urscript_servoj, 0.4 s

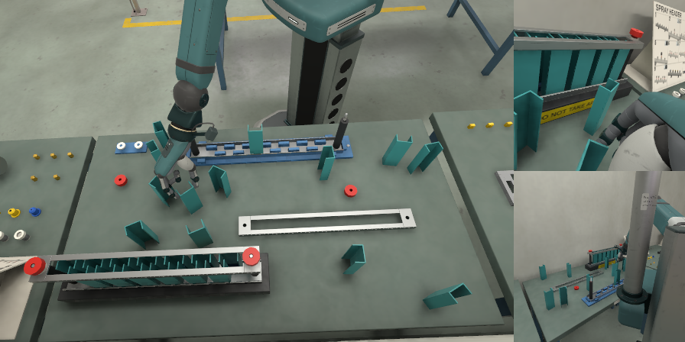R joints -25 55 90 -7 35, 659 321 112, 1 39 -92, 100 -3 0, 23, tips 15 19 124, 15 71 126, 7 44 69. Torso joints 736. Base. Camera 676 716 773, -26 -43 -86, -82 57 -4
servoj([-0.4450, 0.9549, 1.5667, -0.1237, 0.6060])
rq_move(194)
set_thumb([0.015, 0.019, 0.124])
set_index([0.015, 0.071, 0.126])
set_middle([0.007, 0.044, 0.069])
set_torso([0.736])
set_base([0.000, 0.000, 0.0000])

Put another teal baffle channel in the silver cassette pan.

servoj([-0.4390, 0.9615, 1.6546, -0.3210, 0.8410])
rq_move(232)
set_thumb([0.015, 0.023, 0.124])
set_index([0.015, 0.068, 0.126])
set_base([0.000, 0.000, -0.0004])
